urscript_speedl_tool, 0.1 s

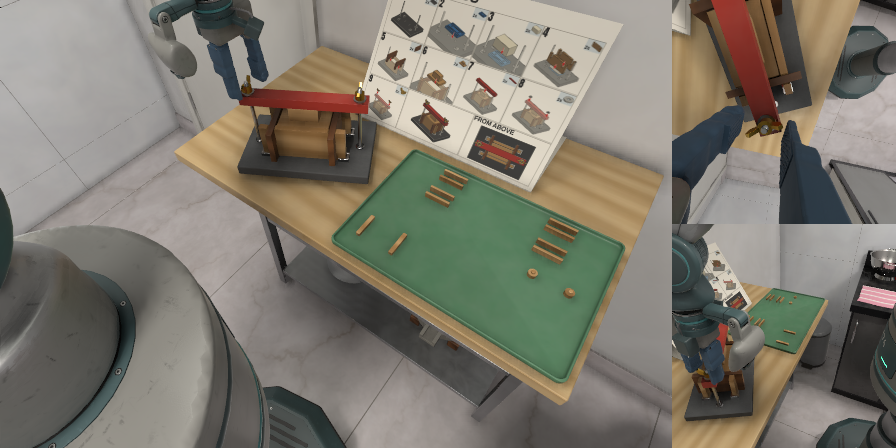R -208 448 657, 0 100 0, -65 0 -76, 50. Camera 1412, -4 80 60, 100 5 0

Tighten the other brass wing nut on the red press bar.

speedl(in_tool([0.034, -0.002, -0.006, 0.00, 0.07, -1.44]), a=5)
rq_move(115)
